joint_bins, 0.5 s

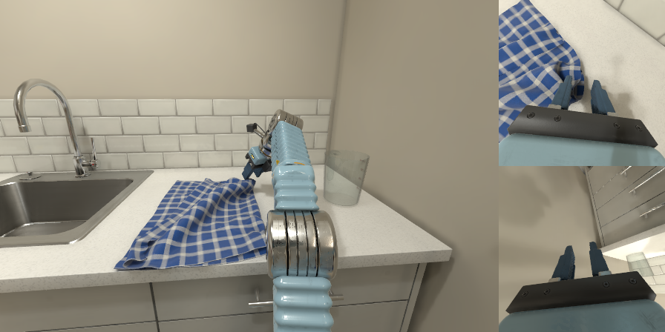R joints -36 10 35 83 -23 69 16, 307 139 990, 37 53 -76, -82 58 0, 30. L joints 35 2 -45 49 -27 77 -142, 49 771 970, -33 56 -76, 87 50 0, 38. Torso joints 253. Camera -20 95 1203, 9 95 -29, 100 -9 0

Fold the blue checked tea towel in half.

128 128 128 128 128 128 128 82 125 124 130 141 120 121 136 0 128
